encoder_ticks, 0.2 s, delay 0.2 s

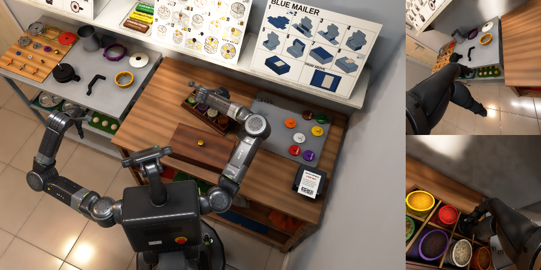R joints 131 39 -117 91 68 -90 100, 630 -306 75, 3 -11 -99, 62 -78 10, 4, tips 13 37 123, 24 52 125, 6 59 126, -10 43 56, -22 42 51. L joints 97 58 -30 111 75 -116 38, 479 328 228, 0 0 -100, -100 0 0, 96, tips 15 12 123, 21 -106 124, 4 -106 125, -13 -107 122, -28 -104 102. Torso joints 130. Base. Camera -338 -150 1471, 49 -3 -87, -11 -99 -3
3537,2491,718,3085,2827,1023,3189,4,13,37,123,24,52,125,6,59,126,-10,43,56,-22,42,51,3152,2706,1705,3308,2901,733,2475,96,15,12,123,21,-106,124,4,-106,125,-13,-107,122,-28,-104,102,130,0,0,2048

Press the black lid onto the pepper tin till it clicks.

3568,2536,728,3116,2836,995,3172,21,14,25,123,24,66,125,6,69,125,-10,42,60,-22,41,54,3153,2706,1705,3308,2901,732,2476,96,15,12,123,21,-106,124,4,-106,125,-13,-107,122,-28,-104,102,130,0,0,2048
